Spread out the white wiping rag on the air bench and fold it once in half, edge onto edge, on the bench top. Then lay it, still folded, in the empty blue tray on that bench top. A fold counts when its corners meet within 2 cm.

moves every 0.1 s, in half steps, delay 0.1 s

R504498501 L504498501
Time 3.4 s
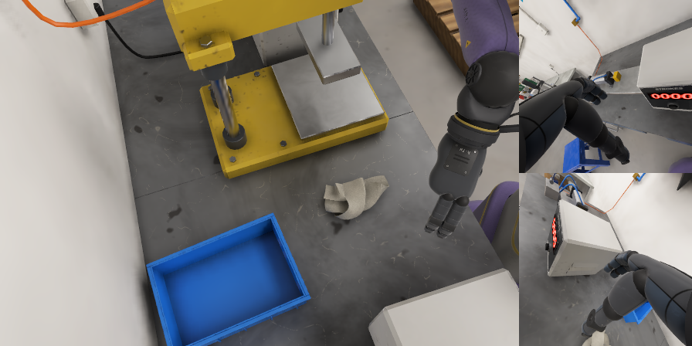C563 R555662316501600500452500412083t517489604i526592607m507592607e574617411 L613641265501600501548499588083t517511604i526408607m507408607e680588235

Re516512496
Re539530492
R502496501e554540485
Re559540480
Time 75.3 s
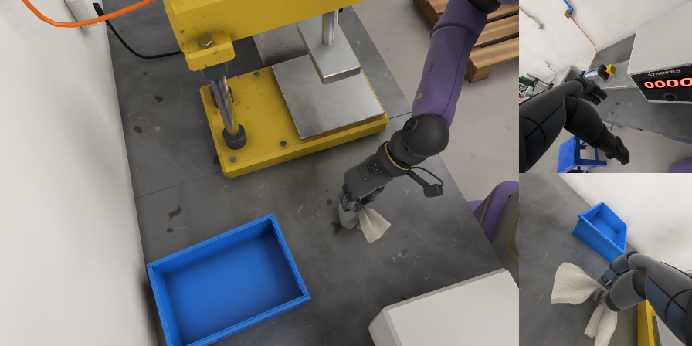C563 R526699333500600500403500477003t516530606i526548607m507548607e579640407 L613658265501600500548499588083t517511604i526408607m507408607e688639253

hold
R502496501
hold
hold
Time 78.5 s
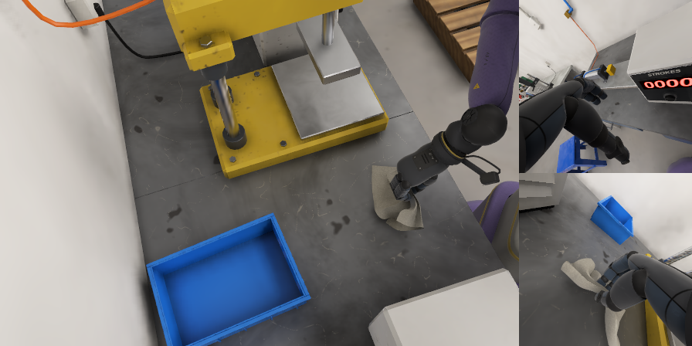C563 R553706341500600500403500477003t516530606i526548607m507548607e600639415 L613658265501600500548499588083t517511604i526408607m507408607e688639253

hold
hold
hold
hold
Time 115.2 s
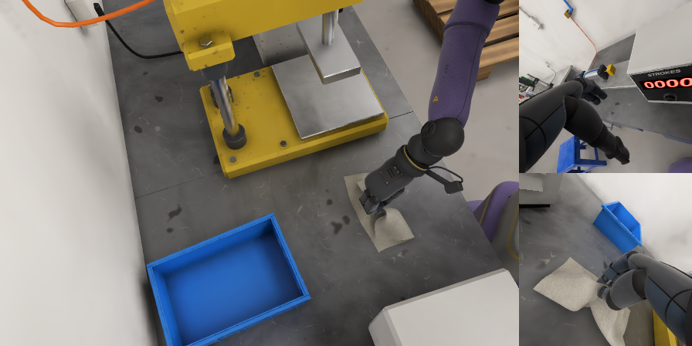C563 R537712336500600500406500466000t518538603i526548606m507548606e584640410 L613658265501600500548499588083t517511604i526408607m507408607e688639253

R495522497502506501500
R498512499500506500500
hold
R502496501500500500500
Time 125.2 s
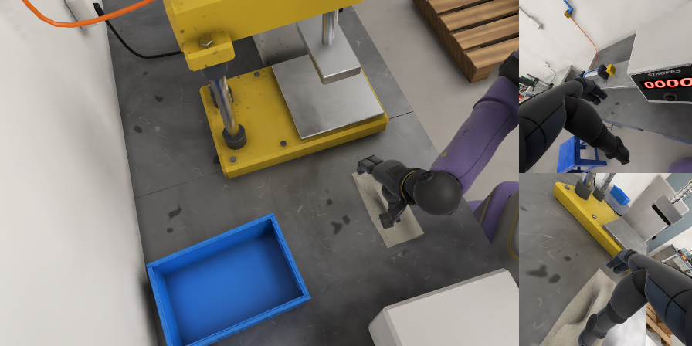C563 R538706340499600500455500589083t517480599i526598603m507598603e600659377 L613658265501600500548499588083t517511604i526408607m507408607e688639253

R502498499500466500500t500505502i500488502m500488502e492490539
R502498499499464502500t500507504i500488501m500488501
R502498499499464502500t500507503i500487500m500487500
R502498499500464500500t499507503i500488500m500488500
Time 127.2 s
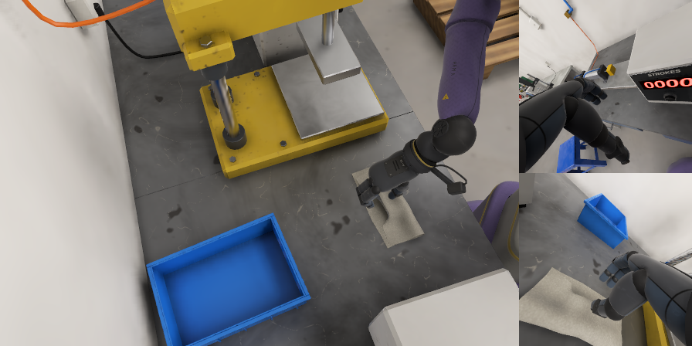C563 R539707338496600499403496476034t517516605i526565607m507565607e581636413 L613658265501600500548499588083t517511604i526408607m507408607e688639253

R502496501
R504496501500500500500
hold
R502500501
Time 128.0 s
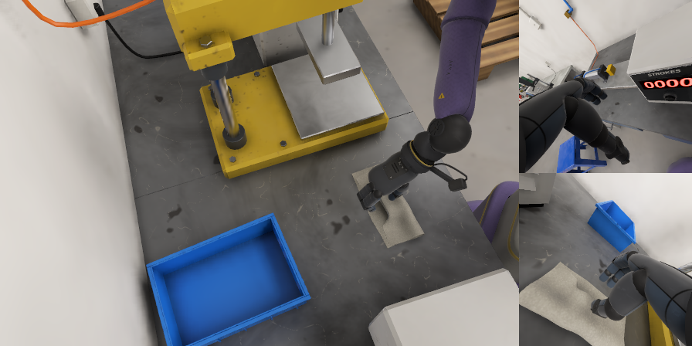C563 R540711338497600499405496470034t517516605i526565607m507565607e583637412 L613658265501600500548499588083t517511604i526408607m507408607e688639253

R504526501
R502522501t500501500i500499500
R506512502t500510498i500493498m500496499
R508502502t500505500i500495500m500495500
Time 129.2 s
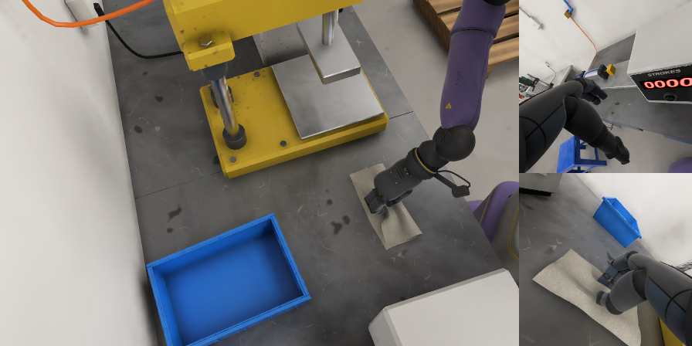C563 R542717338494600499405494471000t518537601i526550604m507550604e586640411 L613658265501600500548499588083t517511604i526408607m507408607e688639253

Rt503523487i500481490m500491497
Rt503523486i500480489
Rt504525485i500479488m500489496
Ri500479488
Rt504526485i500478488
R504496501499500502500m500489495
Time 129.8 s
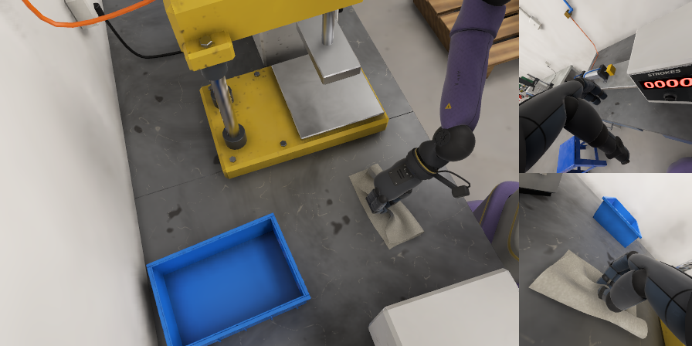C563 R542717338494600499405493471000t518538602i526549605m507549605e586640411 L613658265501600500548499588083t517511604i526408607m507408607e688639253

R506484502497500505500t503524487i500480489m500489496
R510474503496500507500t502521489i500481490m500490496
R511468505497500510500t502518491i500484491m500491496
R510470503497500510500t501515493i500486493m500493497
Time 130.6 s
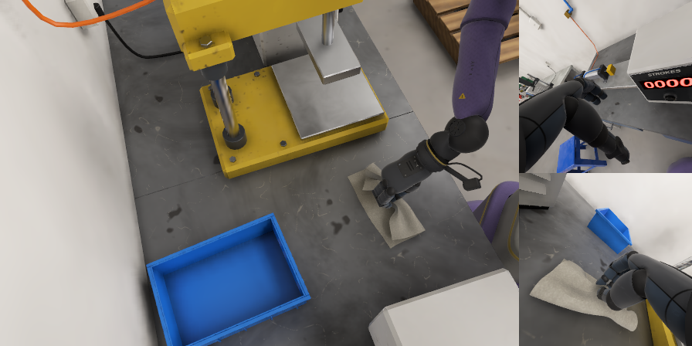C563 R544710339487599496405486471000t517536604i526549606m507549606e590638414 L613658265501600500548499588083t517511604i526408607m507408607e688639253

Rt500502500i500495498m500497499
Rt500501500i500496498m500498499
Rt500501500i500497499
Rt500499500i500498499
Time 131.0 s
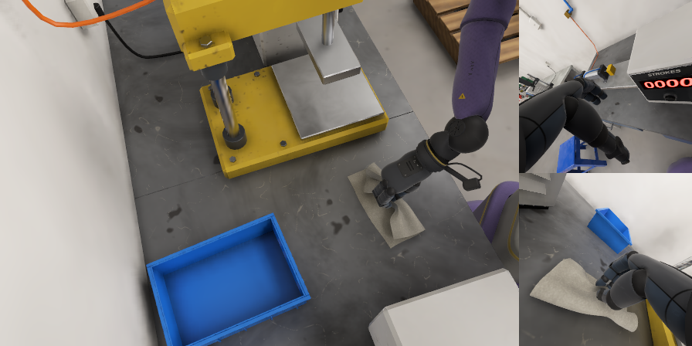C563 R544710339487599496405486471000t517535605i526548606m507548606e590638414 L613658265501600500548499588083t517511604i526408607m507408607e688639253

hold
Rm500499500
Rt500499500i500499500
hold
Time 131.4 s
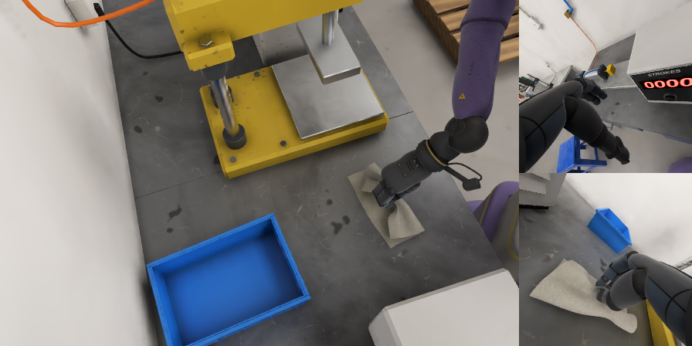C563 R544710339487599496405486471000t517533605i526548606m507548606e590638414 L613658265501600500548499588083t517511604i526408607m507408607e688639253

hold
Rm500501500
hold
hold
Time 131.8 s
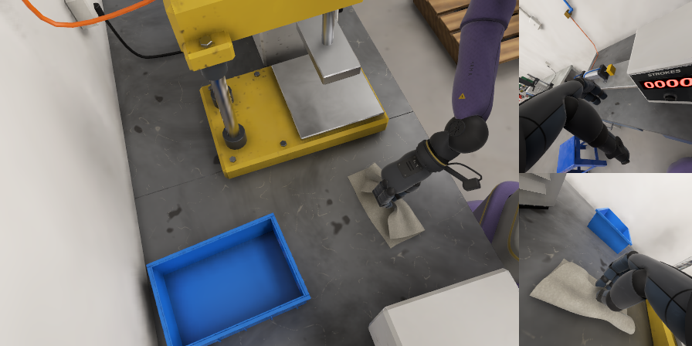C563 R544710339487599496405486471000t517533605i526547606m507547606e590638414 L613658265501600500548499588083t517511604i526408607m507408607e688639253

hold
Rt500499501i500501500
hold
hold
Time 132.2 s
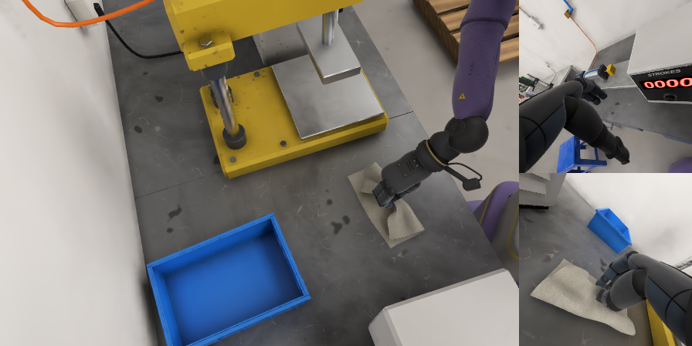C563 R544710339487599496405486471001t517532605i526548606m507548606e590638414 L613658265501600500548499588083t517511604i526408607m507408607e688639253

hold
Ri500499500
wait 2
Ri500500501
Rt500496500i500505500m500505500
Rt500489500i500511500m500511500
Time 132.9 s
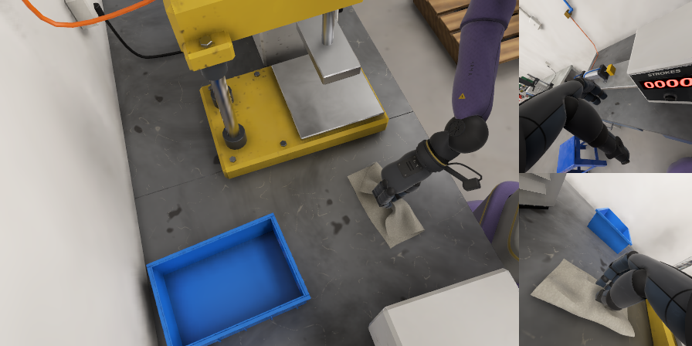C563 R544710339487599496405486471003t517531606i526549607m507549607e590638414 L613658265501600500548499588083t517511604i526408607m507408607e688639253

Rt500487500i500514500m500514500
hold
Rt500494500
hold
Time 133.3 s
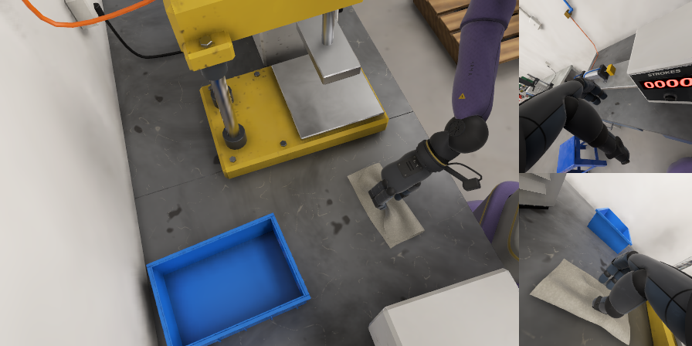C563 R544710339487599496405486471028t516519606i526563607m507563607e590638414 L613658265501600500548499588083t517511604i526408607m507408607e688639253

hold
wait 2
R500494500501500498500t500492500i500507500m500507500
R496484499502500492500t500485500i500515500m500515500
R492474498504500486500
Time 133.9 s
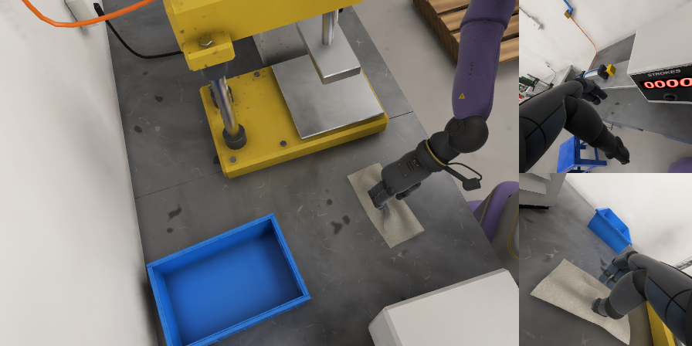C563 R543710339488599497405488471038t516514606i526567607m507567607e588637414 L613658265501600500548499588083t517511604i526408607m507408607e688639253

R492470498507500483500
R492472498506500485500
R497482497503500490500
hold
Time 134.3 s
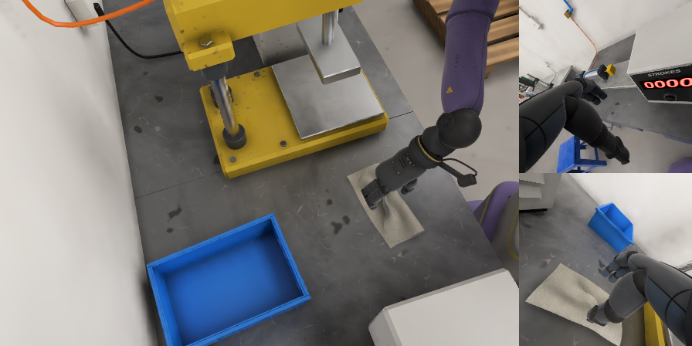C563 R542704338499600500405499470059t516503606i526578607m507578607e581634415 L613658265501600500548499588083t517511604i526408607m507408607e688639253

hold
R503498503500514500500e508512494
R503496505500530500500
R503496505499534502500
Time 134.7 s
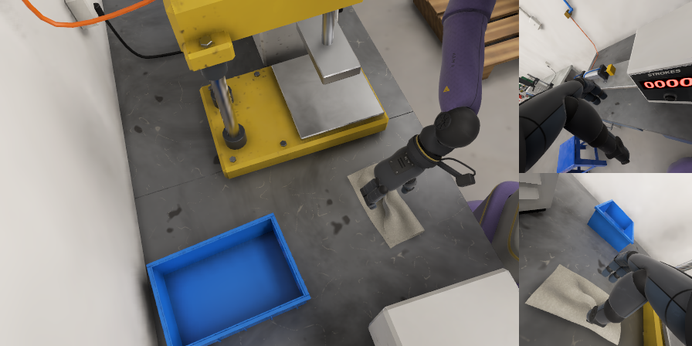C563 R542704338500600500403500477060t516502606i526578607m507578607e583636413 L613659265501600500548499588083t517511604i526408607m507408607e688639253

R503496505499534502500
R503496505500534500500
R503496505500534500500
R501496504500534500500e521524475
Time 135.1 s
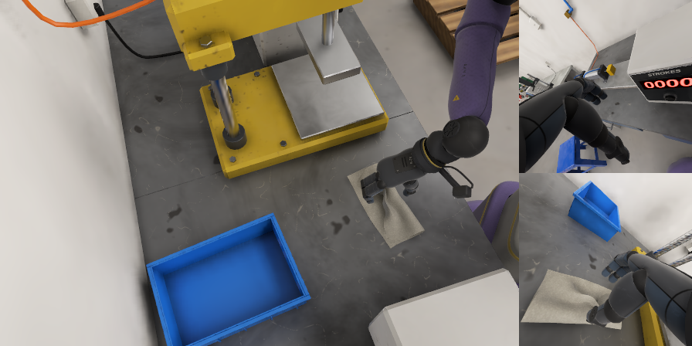C563 R542704339500600500400500504060t516502606i526578607m507578607e590643408 L613658265501600500548499588083t517511604i526408607m507408607e688639253

R502496507500534500500
R502496507500534500500
R503498505500534500500
R503496503499532502500
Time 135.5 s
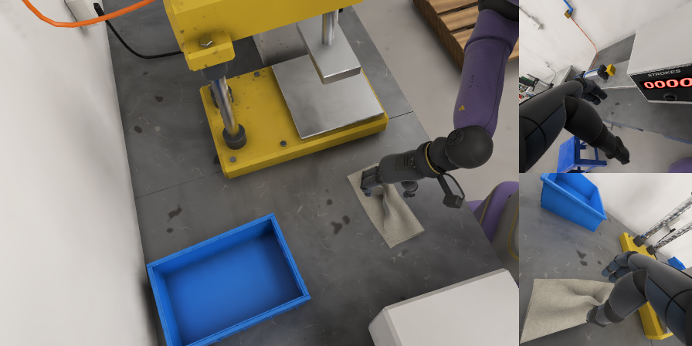C563 R542704340500600500404500529060t516502606i526578607m507578607e595648402 L613658265501600500548499588083t517511604i526408607m507408607e688639253

R503496505499532502500
R501496504500534500500
R503496505500534500500e509518465
R503496505500534500500
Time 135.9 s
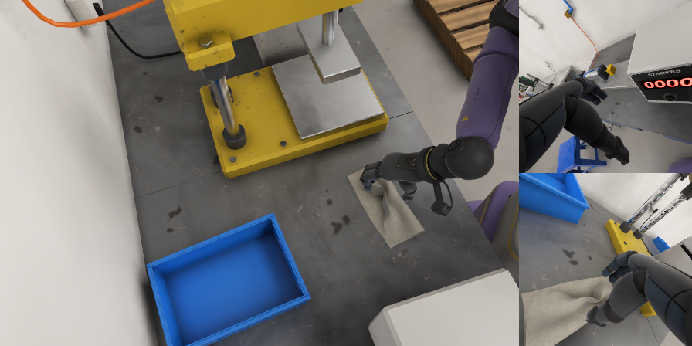C563 R542703341500600499415500552060t516502606i526578607m507578607e599652395 L613658265501600500548499588083t517511604i526408607m507408607e688639253

R500496506500534500500
R503496505500534500500
R503496505502532501500
R501496504502532501500
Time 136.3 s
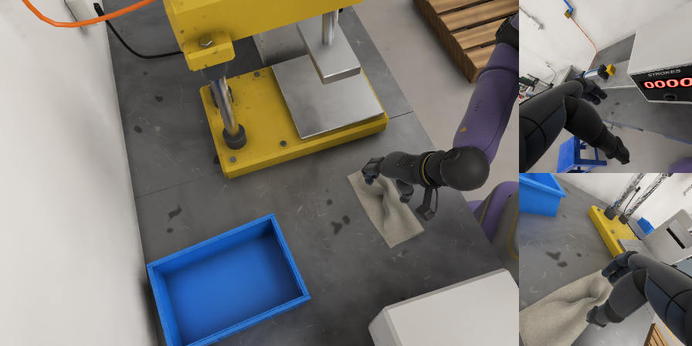C563 R542703342500600500431500572060t516502606i526578607m507578607e601656387 L613658265501600500548499588083t517511604i526408607m507408607e688639253

R503498505500532500500
R501496502500520500500
R502498501500506500500
R501498502
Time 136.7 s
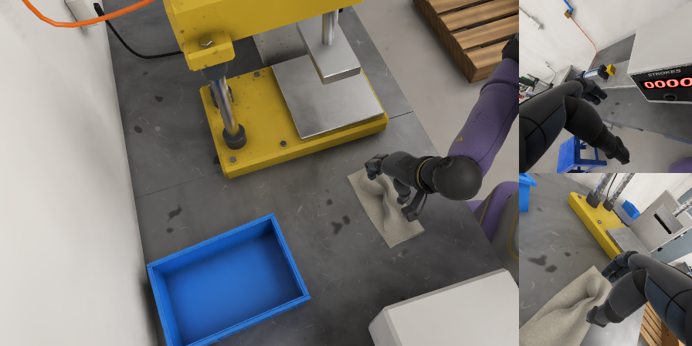C563 R542703343500600500445500584060t516502606i526578607m507578607e602658382 L613658265501600500548499588083t517511604i526408607m507408607e688639253

hold
hold
hold
R493512496499514502500t501488499i500512500m500512500
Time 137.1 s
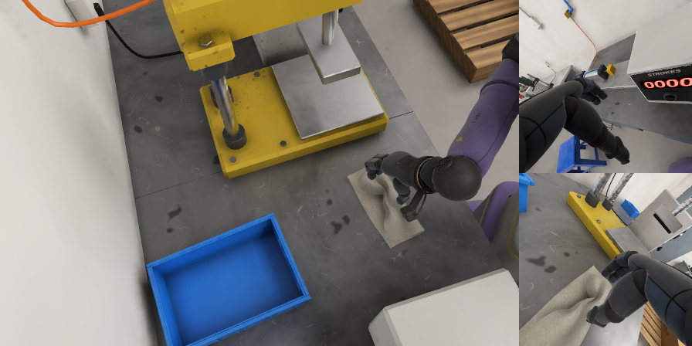C563 R542703343500600500445500584060t516502606i526578607m507578607e602658382 L613658265501600500548499588083t517511604i526408607m507408607e688639253

R486526490501528502500t501487499i500514500m500514500e485510457
R485532486502530501500
R487532488502526501500t500496499
R493530496501516502500i500501500m500501500
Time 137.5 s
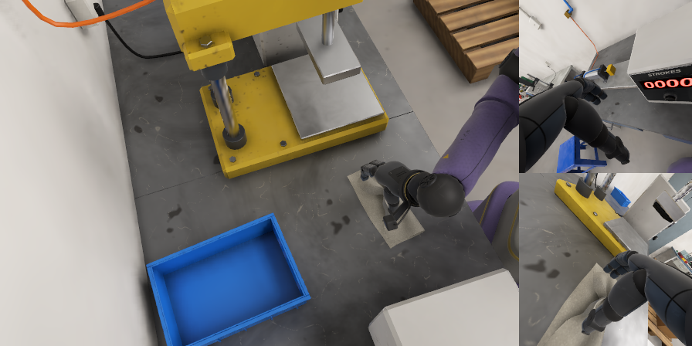C563 R538710340500600501464499593083t517490604i526591607m507591607e599660372 L613659265501600500548499588083t517511604i526408607m507408607e688639253

R498528499
R500528500
R502526501500500500500t500497499i500503499m500503499
R501516502
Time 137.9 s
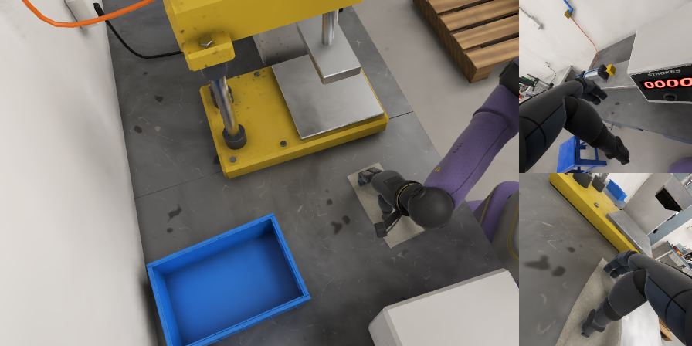C563 R538717340499600502466498594083t517489604i526592607m507592607e599660370 L613658265501600500548499588083t517511604i526408607m507408607e688639253

R501506504t500495497i500505497m500505497
R500508506t500496497i500504497m500504497
R500508508t501495496i500506496m500506496
R502508507t501495496i500506497m500506497
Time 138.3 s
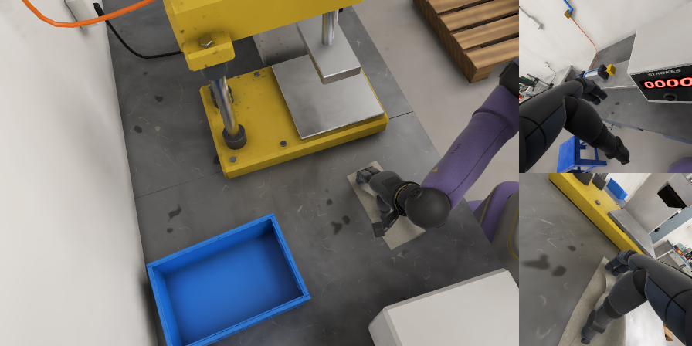C563 R537718341499600501466498594083t516483601i526597603m507597603e599660370 L613658265501600500548499588083t517511604i526408607m507408607e688639253

R502508507t501494496i500505497m500505497
R502508509t501491493i500506496m500506496
R500508508t501490492i500508494m500508494
R500508508500500500500i500507495m500507495
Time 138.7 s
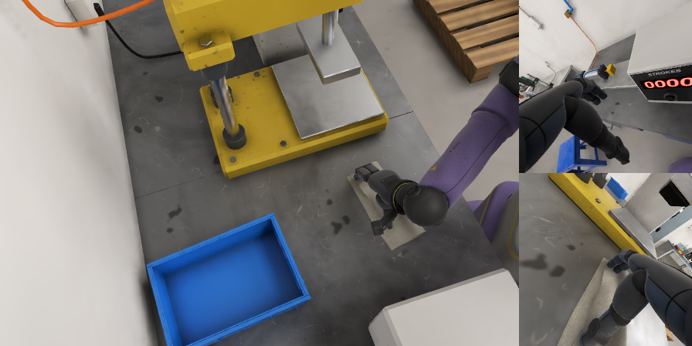C563 R537719342499600502466498594083t516474595i526605598m507605598e599660371 L613659265501600500548499588083t517511604i526408607m507408607e688639253

R500506508t501492494i500507495m500507495
R499504510t501497498i500502498m500503498
R499504510t500503503i500496502m500499501
R500504508t500504502i500496502m500498501
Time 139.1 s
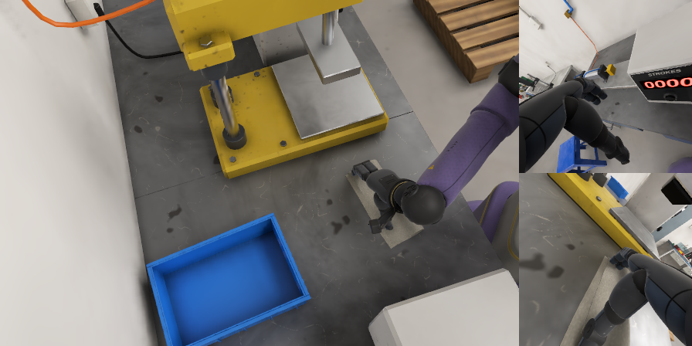C563 R536720343499600501466498594083t517469591i526610595m507610595e599660371 L613658265501600500548499588083t517511604i526408607m507408607e688639253

R500504508t500510506i500491504m500495502
Rt500517510i500485506m500492504
Rt500514508i500488505m500494503
Rt500510506i500492504m500497502
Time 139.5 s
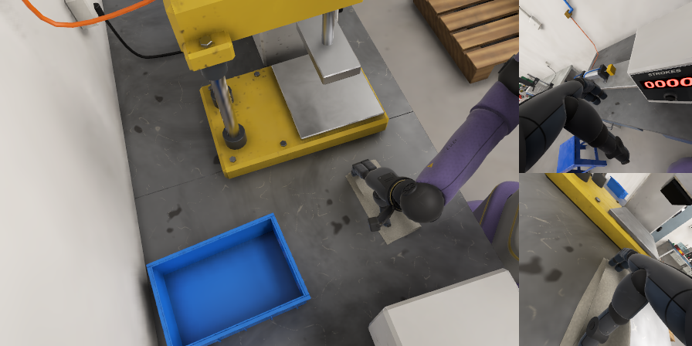C563 R536719344498600501466498594083t517475595i526603598m507603598e598660372 L613658265501600500548499588083t517511604i526408607m507408607e688639253

R505510505t500505504i500497502m500500501
Rt500501501i500499501m500502500
Rt500500501i500500501
hold
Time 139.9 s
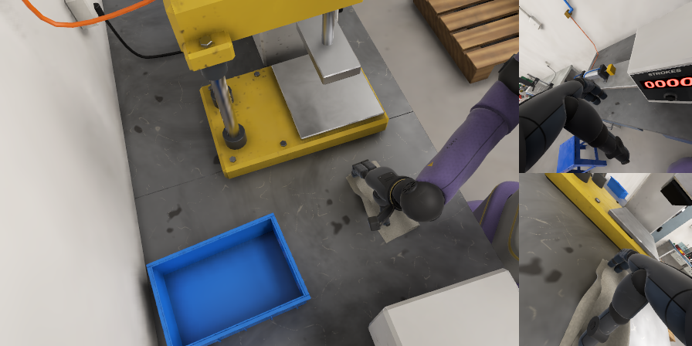C563 R536719344498600501466499594083t517475595i526603598m507603598e598660372 L613658265501600500548499588083t517511604i526408607m507408607e688639253

Rt500499500i500500501m500502500
Rt500501500m500501500
R505508503
R505498503501500498500t500501501i500500501m500501500
R503486503t500501501i500502499m500502499
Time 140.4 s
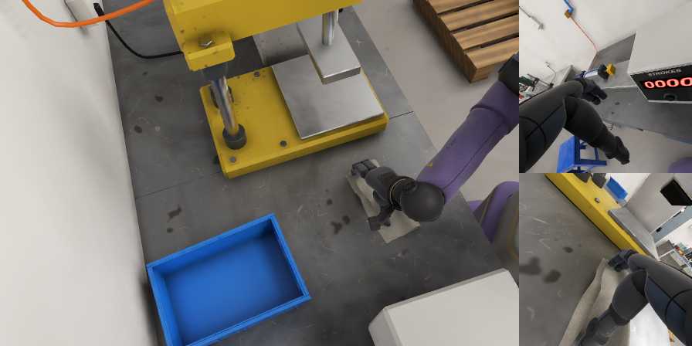C563 R536719344499600501466498594083t517473594i526605598m507605598e599660372 L613659265501600500548499588083t517511604i526408607m507408607e688639253

R503468503t500499500i500503498m500503498
R504452499500498500500t500503502i500495503m500495503
R506448493500494500500t500504503i500495503m500495503e496498515
R507452489500488500500i500495503m500495503
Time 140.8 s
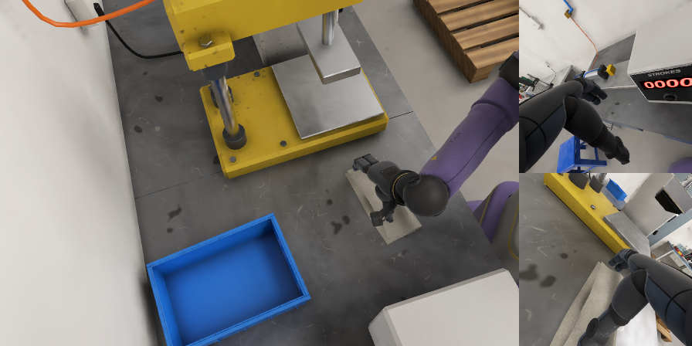C563 R536711344499600501464499593083t517476596i526603600m507603600e599659374 L613658265501600500548499588083t517511604i526408607m507408607e688639253

R511458482498478499500t500503502i500496503m500496503
R512466478498476499500t500503502i500496503m500496503
R510480486498484499500
Rt500503502
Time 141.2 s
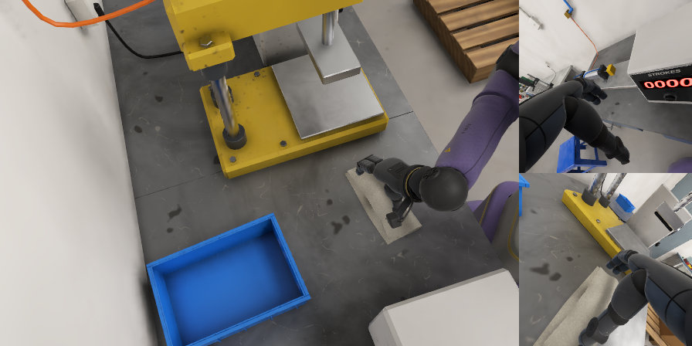C563 R538704340499600500451500587083t517480599i526598603m507598603e599659378 L613658265501600500548499588083t517511604i526408607m507408607e688639253

Rt500503502
Rt500512505i500489503m500494502
Rt500499500i500500501m500500501
Rt500498498i500501500m500501500
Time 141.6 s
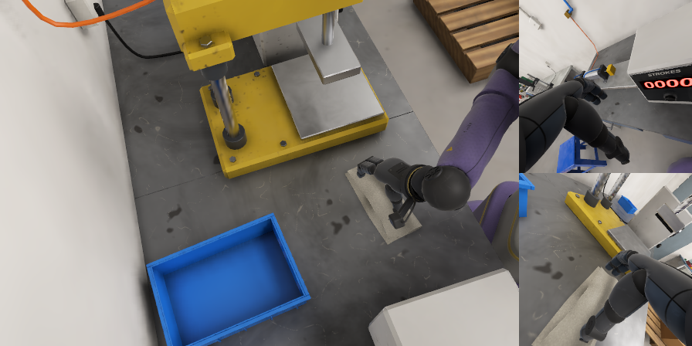C563 R538704340499600500451500587083t517486603i526594605m507594605e599659378 L613658265501600500548499588083t517511604i526408607m507408607e688639253

R501498502500492500500t500507503i500491502m500491502
R501500502500476500500i500488502m500488502
R503500503500468500500t500508504
R503500503501466498500t500510502i500488501m500488501
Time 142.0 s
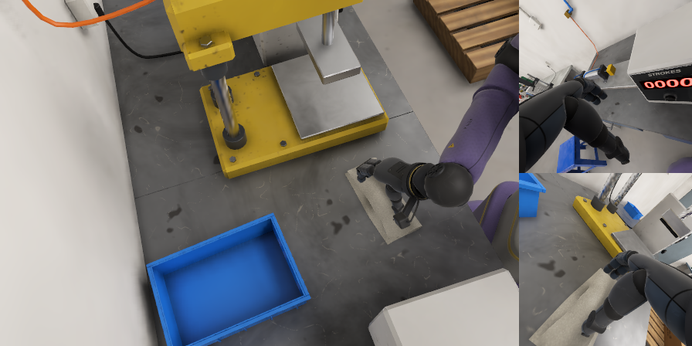C563 R538704340500600500439500579078t517492605i526585606m507585606e599657382 L613658265501600500548499588083t517511604i526408607m507408607e688639253

R503500503501464498500i500494500m500494500
R503500503500464500500t500510500i500495500m500495500e489482543
R503500503500466500500t500503500i500497500m500497500
R504500501500466500500t500502499i500497500m500497500
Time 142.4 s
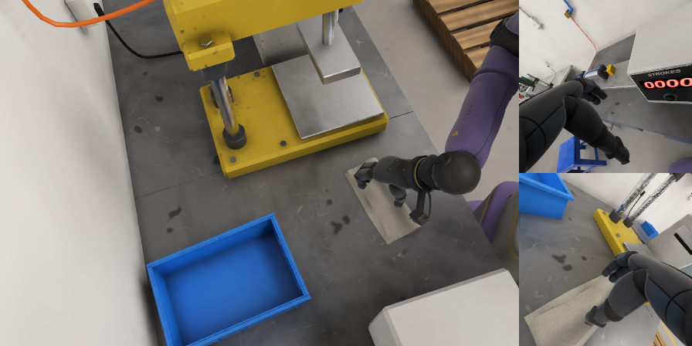C563 R538705341501600500420500560060t517502606i526578606m507578606e597654391 L613658265501600500548499588083t517511604i526408607m507408607e688639253

R504500501500466500500t500499500i500499500m500499500
R503500503498466499500t500511500i500492499m500496500
R503500503498466499500t500502500i500499500m500499500
R503500503500466500500t500513500i500491499m500495500e477474539
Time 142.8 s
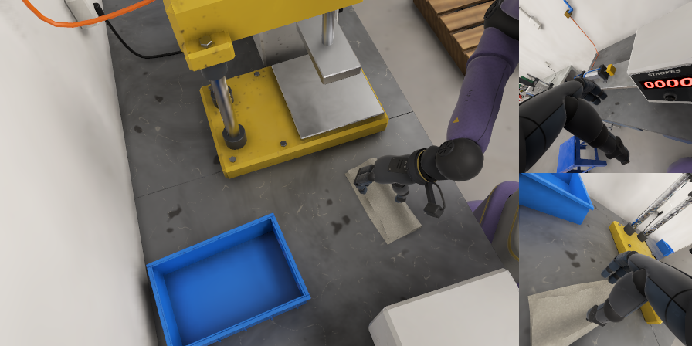C563 R539706341501600500407501537051t517507606i526574606m507574606e595650400 L613658265501600500548499588083t517511604i526408607m507408607e688639253

R501498502500466500500t500497499i500502500m500502500
R501500502500464500500
R503500503500464500500
R503500503500466500500
